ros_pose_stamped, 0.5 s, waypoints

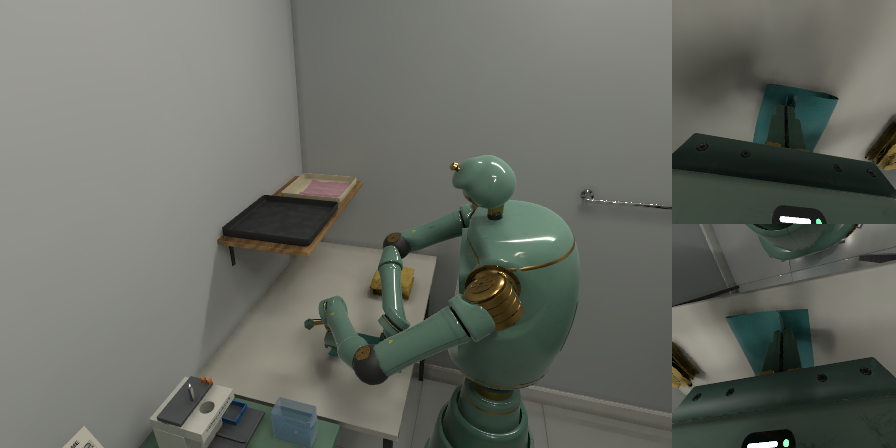R 308 44 33, 2 -33 -94, 1 94 -33, 2. L 498 41 37, 5 -32 -95, -1 -95 32, 2. Base. Camera 153 1070 1010, 28 -86 -43, -95 -30 -3
right_pose: {position: {x: 0.3078, y: 0.0438, z: 0.0328}, orientation: {x: 0.002, y: 0.986, z: -0.166, w: 0.013}}
right_gripper: {position: 0.0019}
left_pose: {position: {x: 0.4977, y: 0.0414, z: 0.0369}, orientation: {x: 0.986, y: -0.001, z: 0.024, w: 0.164}}
left_gripper: {position: 0.0020}
base: {forward: 0.0000, left: 0.0000, turn_left: 0.000}

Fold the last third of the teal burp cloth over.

right_pose: {position: {x: 0.3090, y: 0.0494, z: 0.0257}, orientation: {x: 0.002, y: 0.985, z: -0.173, w: 0.013}}
right_gripper: {position: 0.0029}
left_pose: {position: {x: 0.4980, y: 0.0479, z: 0.0293}, orientation: {x: 0.985, y: 0.000, z: 0.025, w: 0.173}}
left_gripper: {position: 0.0030}
base: {forward: 0.0000, left: 0.0002, turn_left: 0.000}
